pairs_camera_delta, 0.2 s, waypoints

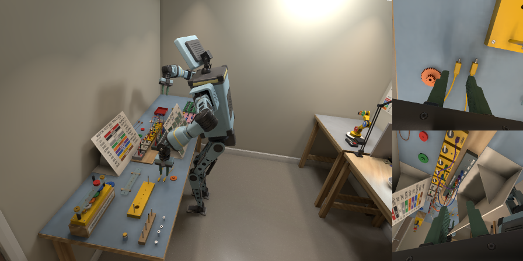R -266 -318 1855, -8 100 -5, 83 9 56, 30. L -202 269 1373, -8 86 50, -98 -17 12, 30. Base. Camera 995, 8 -87 -49

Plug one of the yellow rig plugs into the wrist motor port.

R: position x=+0 y=+0 z=+0 | L: position x=+0 y=+3 z=+1 rotation rx=+0.1 ry=-0.4 rz=-0.1 | base forward=+0 left=+0 turn_left=+0.0
